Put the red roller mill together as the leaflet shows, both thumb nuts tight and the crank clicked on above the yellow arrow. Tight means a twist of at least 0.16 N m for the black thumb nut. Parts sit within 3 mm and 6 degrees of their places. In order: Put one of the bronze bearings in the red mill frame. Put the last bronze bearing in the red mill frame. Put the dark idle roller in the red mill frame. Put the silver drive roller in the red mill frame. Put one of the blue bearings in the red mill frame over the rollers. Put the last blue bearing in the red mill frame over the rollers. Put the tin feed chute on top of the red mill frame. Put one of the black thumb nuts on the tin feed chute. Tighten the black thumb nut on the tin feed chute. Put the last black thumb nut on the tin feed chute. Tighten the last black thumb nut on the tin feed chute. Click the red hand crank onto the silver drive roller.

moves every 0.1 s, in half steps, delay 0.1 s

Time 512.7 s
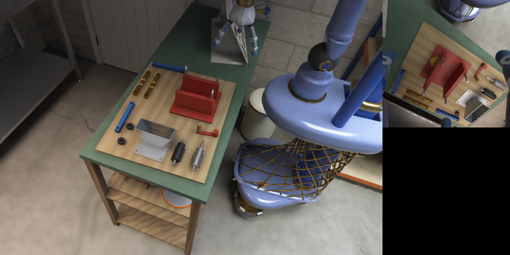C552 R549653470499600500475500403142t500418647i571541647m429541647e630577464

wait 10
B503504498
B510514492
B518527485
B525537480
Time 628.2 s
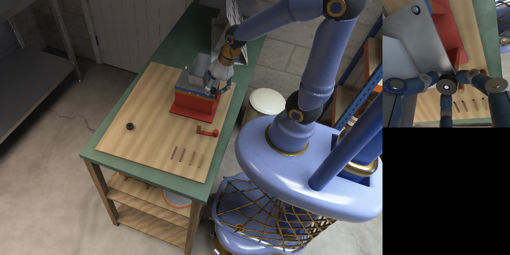C552 R531692446481598503535510407028t500479647i520512647m480511646e591577406

Rt500500499i501500499m504498500
Rt500508497i489494496m508495496
Rt500516493i480488490m516491490
Rt500516493i480489490m516491490
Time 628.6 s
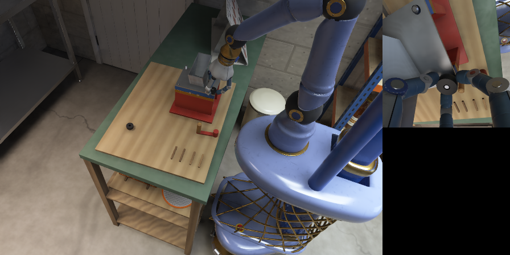C552 R531692446481598503535510407025t500481646i520511646m483510647e591577406

Rt500517492i478488489m519489489
R500498500500504500500
R500498498500512500500i479488489m519489489
R500498498500520500500t500518491i477487487m520488487
R500498498500522500500t500520490i474486485m522487485
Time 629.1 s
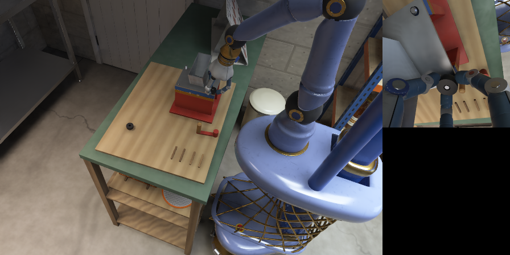C552 R531692446482598504531510406023t500482646i520511646m484510646e591577406

R502498498500522502500t500522488i471485483m524485483
R502498500500524502500t500523487i470485481m524483482
R502498500498524500500m523483483
R502498500498524500500i469486481m522482483
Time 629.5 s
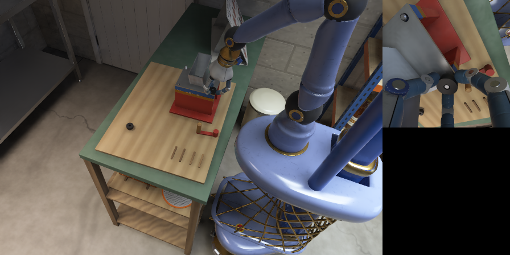C552 R531692446482598507515510402023t500482646i520509646m486511645e591577405

R502498500500522500500
R502498500500516500500
R502498500500510500500i469488482m521481483
R502498500500510502500
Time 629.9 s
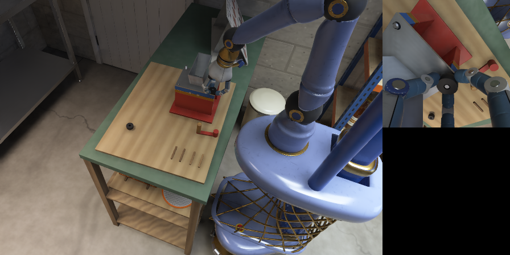C552 R531692446484598509501509400023t500482646i521509646m486511645e591577405

R502498500500510502500
R502498500500508500500
R502498500500508500500t501523487i468489482m520480483
R502498500500510500500
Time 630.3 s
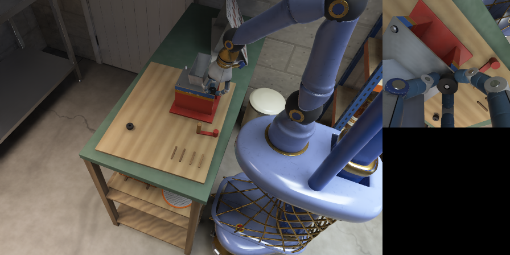C552 R531692446484598510495510401023t500482646i521509646m486511645e591577405

R502498500500510502500
R502498498500510502500
R502498498500508500500t501523487m519479483
R500500500500500500500t501524487i467490481
